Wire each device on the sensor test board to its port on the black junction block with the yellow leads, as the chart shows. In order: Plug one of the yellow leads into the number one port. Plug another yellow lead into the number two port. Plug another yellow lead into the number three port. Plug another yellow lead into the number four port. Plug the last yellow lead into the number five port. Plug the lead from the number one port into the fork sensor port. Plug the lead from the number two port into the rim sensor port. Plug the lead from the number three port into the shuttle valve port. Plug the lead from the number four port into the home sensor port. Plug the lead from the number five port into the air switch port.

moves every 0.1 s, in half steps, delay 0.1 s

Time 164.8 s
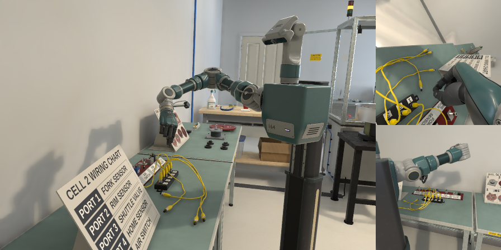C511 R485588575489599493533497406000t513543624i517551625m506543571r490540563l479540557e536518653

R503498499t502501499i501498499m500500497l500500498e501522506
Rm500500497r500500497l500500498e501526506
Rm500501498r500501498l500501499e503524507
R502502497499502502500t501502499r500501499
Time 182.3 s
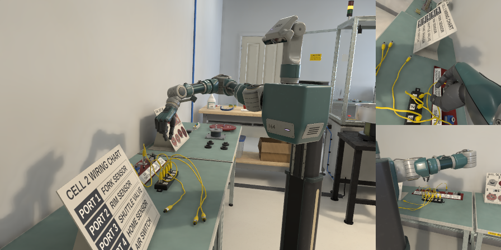C511 R484583577502600495457496410008t515531625i516563625m506543574r490540566l479539560e549527661

R550520380506426532500
R552532381501426532500
R551546383497428531500
R549558386492430531500
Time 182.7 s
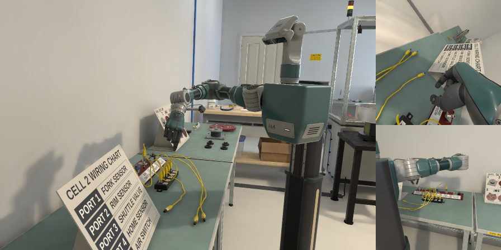C511 R492587555483598495504496400008t515531625i516563625m506543574r490540566l479539560e533534654

R548566391489432529500
R547570392486434526500
R546570394483436523500e439560425
R543572395480436520500e444560420
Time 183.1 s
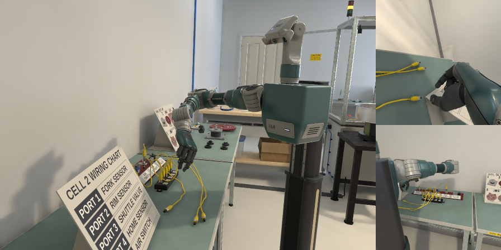C511 R502603528470591473558495419008t515531625i516563625m506543574r490540566l479539560e517546640

R539572397475434520500
R538576403475434517500
R529578424475438513500
R520578446476446511500
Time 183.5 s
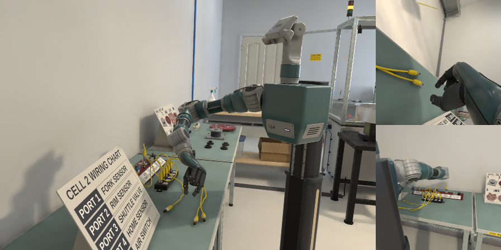C511 R510618506479581446589494455008t515531625i516563625m506543574r490540566l479539560e507560622

R510568473480458506500
R504552490485470505500
R501528498492484502500
hold
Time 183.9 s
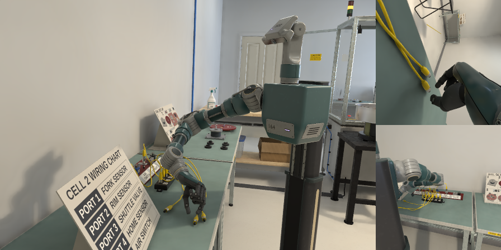C511 R512631500493573432598493482008t515531625i516563625m506543574r490540566l479539560e507574611

hold
hold
R504500500
R506502499502498501500
R509504501
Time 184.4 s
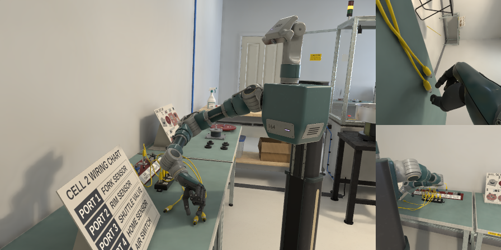C511 R512631500494573432598493483008t515531625i516563625m506543574r490540566l479539560e508575611

R510506499499498502500
R509510501499498502500
R506512499500498500500
R500510500
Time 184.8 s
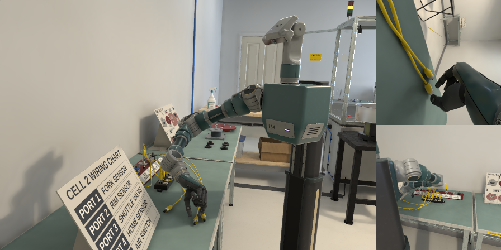C511 R514633500494573431599494485008t515531625i516563625m506543574r490540566l479539560e508576611

R497508501
R494506501
R492506502
R493506500e498496496
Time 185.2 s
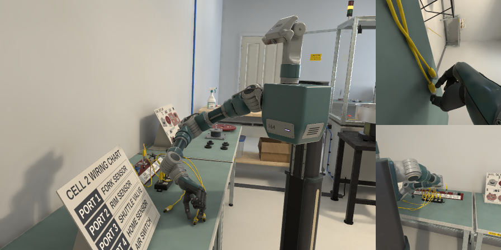C511 R513635500495573432599493485008t515531625i516563625m506543574r490540566l479539560e508577610

R497510501
R500512500
hold
R498510499
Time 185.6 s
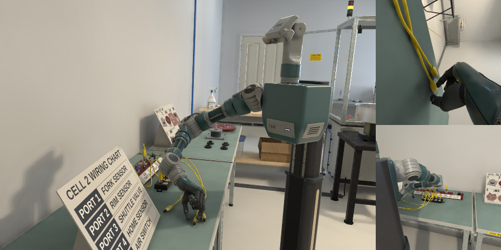C511 R512636500495572431599493486009t515531625i515566626m506543574r490540566l479539560e508576609

R498508499i501495500
Ri501493499
Ri501491499
Ri500496499
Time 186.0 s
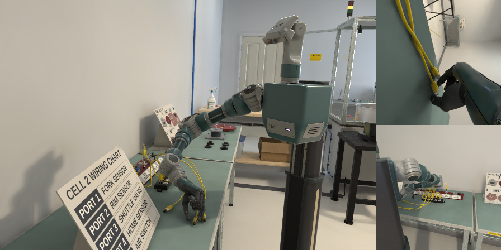C511 R512637501495573432599493485008t515531625i515565626m506543574r490540566l479539560e508577609

Ri500501500
hold
Rt501500500i500501500
Rt500505500i500496500
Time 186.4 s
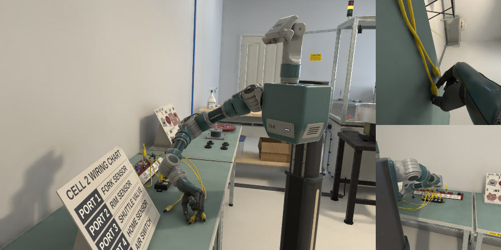C511 R512637501495573432599493485006t514531625i516562625m506543574r490540566l479539560e508577609

hold
Rt500506500i500496500
Rt502509497i502492497m500500499
Rt503523491i504478491m500500497r500501498l500501498
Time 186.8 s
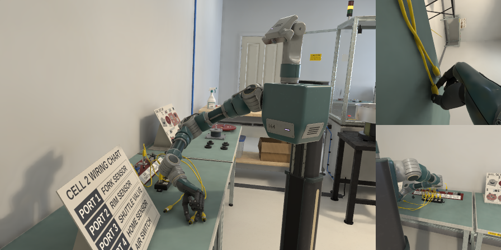C511 R512637500495573432599493485003t514533625i515560626m506543574r490540566l479539560e508577609

Rt505535482i507467481r500500497l501500497
Rt506537481i507465480m500500497r500500497l501501497
Ri507464480m500500497r500500497l501501497
Rm500500497r500500497
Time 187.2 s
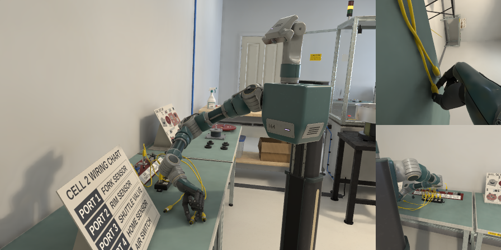C511 R512637500495573432599493485000t514536624i516559625m506544572r490540563l479539557e508577609

Ri507465480m500500497r500500497l500500498
Rm500500497r500500497l500500498
hold
Rm500500497r500501497l500501498
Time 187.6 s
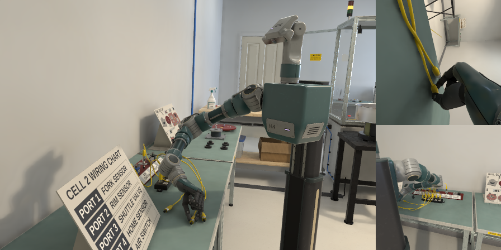C511 R512637500495573432599493485000t513537624i516559625m506544567r490540559l479540554e508577609

hold
R503498499m500500497l500501498
R503494499m500501498r499501499
R502484501
R502476504
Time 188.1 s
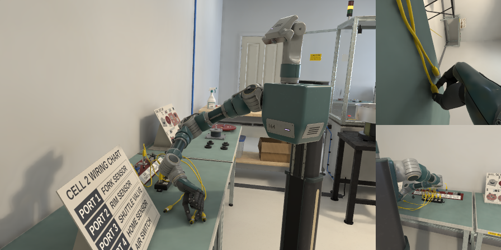C511 R512636500495573432599493485000t513537624i516559625m506544564r490542557l478542551e508577609

R503470507t508535481m500500499r500502499
R505468508
R505474508
hold
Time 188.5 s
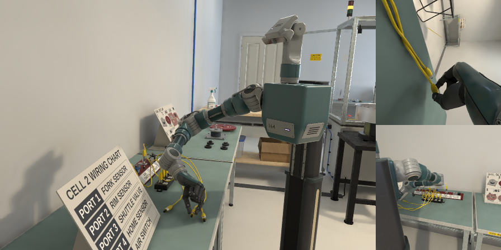C511 R512630502495573432599493485000t513537624i516559625m507545563r490543556l478542551e508574612

hold
hold
hold
hold
hold
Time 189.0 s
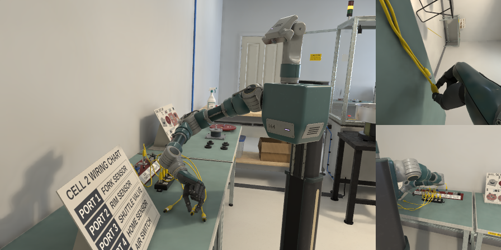C511 R512630502495573432599493485000t513537624i516559625m507545563r490543556l478542551e508573612

R503496499502502501500
R501482503504510500500
R497466508510524499500
R487448520518542495500t509535481i507464479
R474436533524556492500e495430549
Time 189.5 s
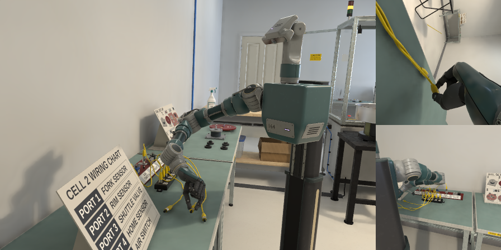C511 R511626503489575435597494477000t513537624i516559625m507545563r490543556l478542551e507571615

R455438556526564488500
R443446578526566486500
R447450599522560483500
R458448611518554483500
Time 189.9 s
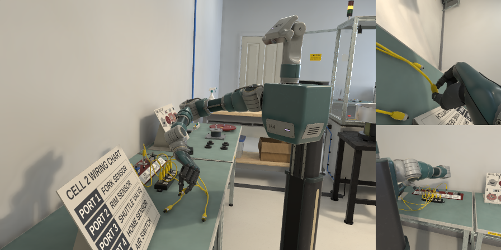C511 R501615516472587459577495437000t514537624i516559625m507545563r490543556l478542551e509556627

R470446618514548485500
R479446619511542486500
R485446621510538485500
R486444619510538485500
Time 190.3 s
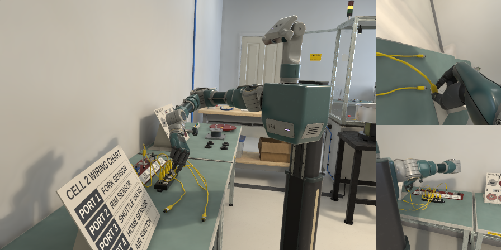C511 R494604541471593479549496413000t514537624i516559625m507545563r490543556l478542551e522542645

R486444619508538484500
R483446620506538483500e592452549
R478452624505542482500e588464537
R470460625504546479500
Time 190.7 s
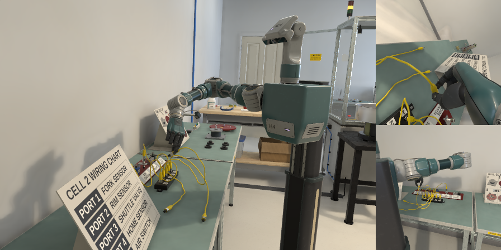C511 R490593567478597491523497403000t514537624i516559625m507545563r490543556l478542551e541530658

R458472625503552476500
R448484623502558475500
R440500621498564473500
R435508620495566471500
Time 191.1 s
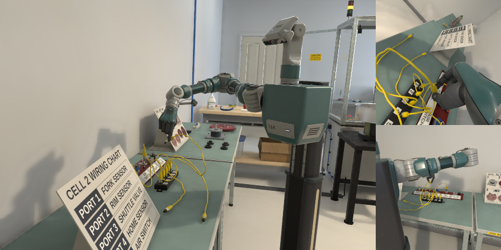C511 R482587594493600498485497401000t514537624i516559625m507545563r490543556l478542551e554524662

R442514617489568472500
R452518612486570474500
R467520607482570477500
R479520600481570478500t509535481
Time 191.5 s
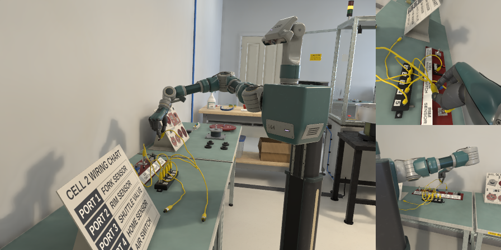C511 R470589619512599489439498421000t514537624i516559625m507545563r490543556l478542551e555522662

R488522597477570483500
R495524597474570486500e529524511
R498524596471570489500e540550516
R500524593471568493500e547566516
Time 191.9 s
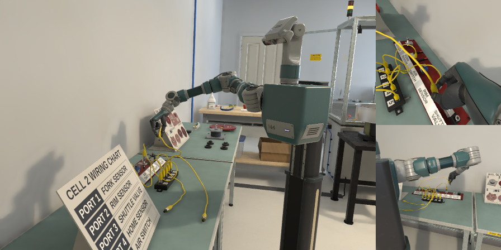C511 R467594639514593465408499462000t516537624i516559625m507545563r490543556l478542551e560524664

R501526591471568498500e551574513
R504528588470570502500t504535482
R503530585471570505500e551566502
R504534579471570508500e548572500
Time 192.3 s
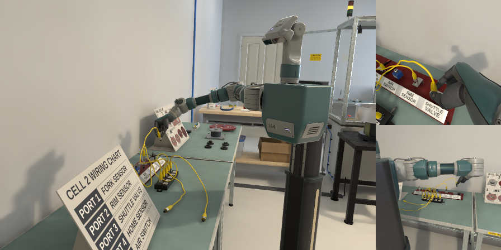C511 R465599658492582443401499512000t519537624i516559625m507545563r490543556l478542551e571537666

R505544563472566511500e544566495
R507554545476562511500t502535482i508464479e539558491
R505552522484550511500
R502542504490534508500
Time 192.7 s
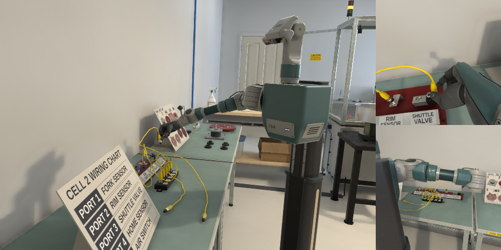C511 R465608673458567439418500557000t519537624i516559625m507545563r490543556l478542551e581550665

R499522497495518504500
R500508496499506502500
hold
Rt501534482
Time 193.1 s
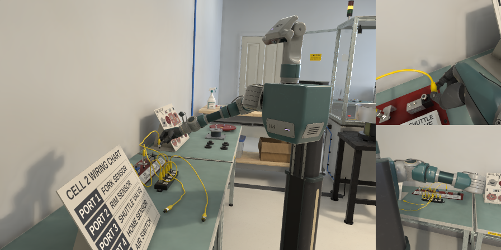C511 R465613673446562444428500569000t518537624i516559625m507545563r490543556l478542551e584554665

hold
hold
R498496496
hold
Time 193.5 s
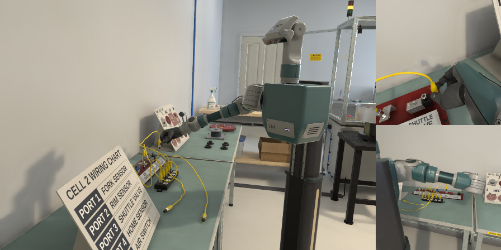C511 R465614673446562444428500569000t516537624i516559625m507545563r490543556l478542551e584554665

hold
hold
hold
hold
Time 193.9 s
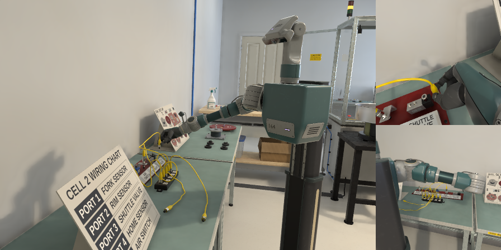C511 R464613673446563444428500569000t512537623i516559625m507545563r490543556l478542551e583553665

Rt509534483i508464478
hold
hold
hold
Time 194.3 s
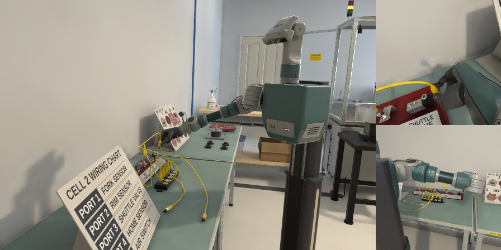C511 R464613673446563444428500569000t511537623i516558625m507545563r490543556l478542551e583553665

Rt511535482i508465479
hold
hold
hold
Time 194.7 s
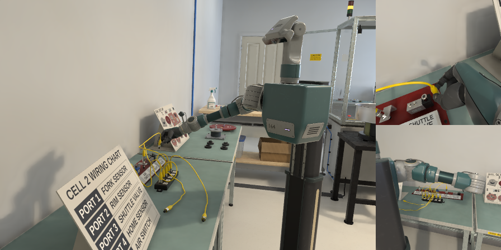C511 R465613673446563444428500569000t511536624i516558625m507545563r490543556l478542551e583553665

hold
hold
R491498487499500497500
R481498478497500493500
R470496469495500490500t512535482
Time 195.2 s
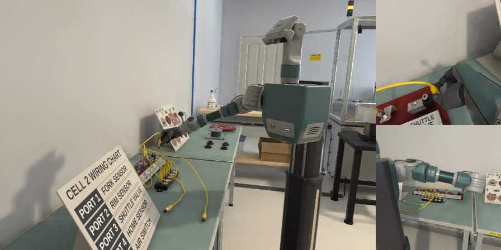C511 R463613672447563443428501569000t511536624i516558625m507545563r490543556l478542551e583552665

R464496463494498487500
R468500465495498490500
R477504473497500493500
R487508483
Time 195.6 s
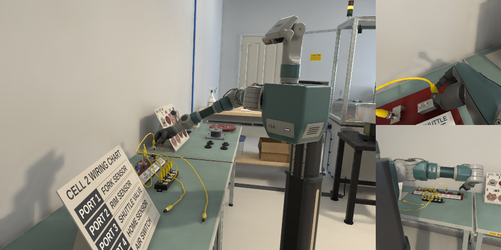C511 R458613666452564440428509568000t515536624i516558625m507545563r490543556l478542551e572544666

R493510488
R497510493500500500500
R500510496t503536481i508466480
R500508496
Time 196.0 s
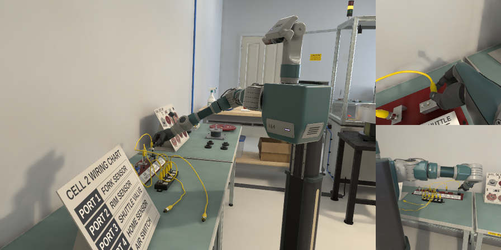C511 R455616664453565440428511568000t519535624i516557625m507545563r490543556l478542551e569544666

R501508498
R501506498
R501504498
Rt502536482
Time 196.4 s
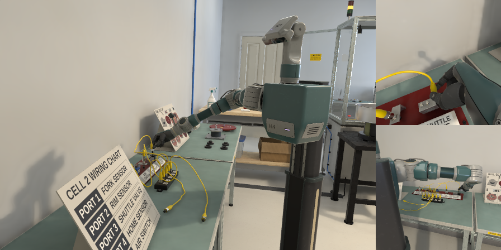C511 R455618664453565440428511568000t519536624i516557625m507545563r490543556l478542551e569546666

hold
hold
Rt501536482
hold
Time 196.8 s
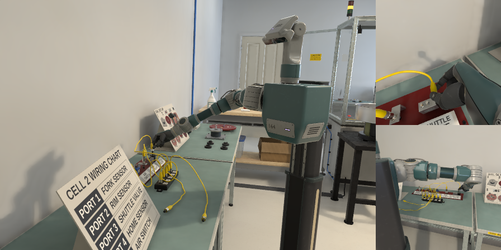C511 R455618664453564440428511568000t519536624i516557625m507545563r490543556l478542551e569546666

hold
R502496497
R502492497t500536481i508465479
R500488496
R500488496
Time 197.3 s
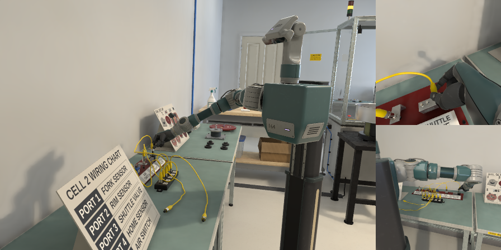C511 R456617664453565440428511568000t517536624i516557625m507545563r490543556l478542551e569545666

hold
R501496498
hold
Rt511534483
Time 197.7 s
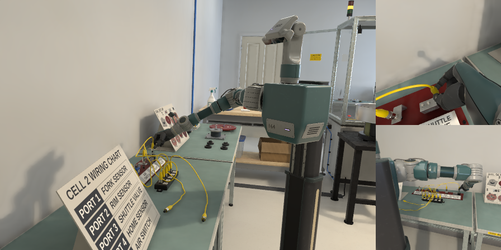C511 R456616664453565440428511568000t509537623i516557625m507545563r490543556l478542551e569544666

hold
Rt516534483
hold
hold
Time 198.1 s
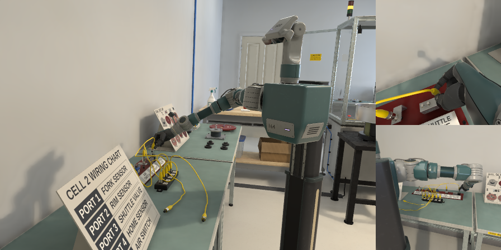C511 R455616664453565440428511568000t507537623i516556624m507545562r490543556l478542551e569544666

Rt516535482i507467480
hold
hold
Rt517535482
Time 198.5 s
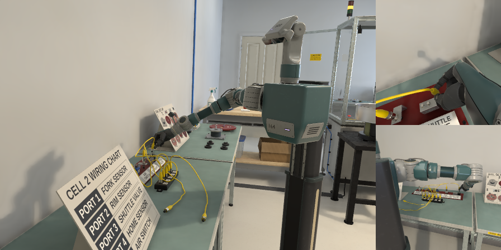C511 R455616664453565440428511568000t508537623i517556624m507545562r490543556l478542551e569544666

hold
hold
hold
hold
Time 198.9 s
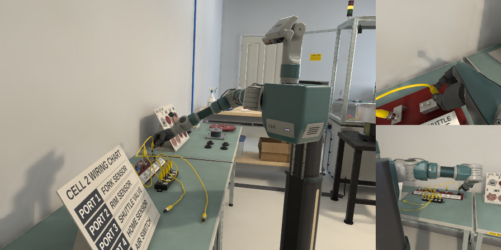C511 R455616664453565440428511568000t513536624i517557625m507545562r490543556l478542551e569544666

hold
Rt503537481i507468481
Rt495528484i505476485
Rt492517490i504484490
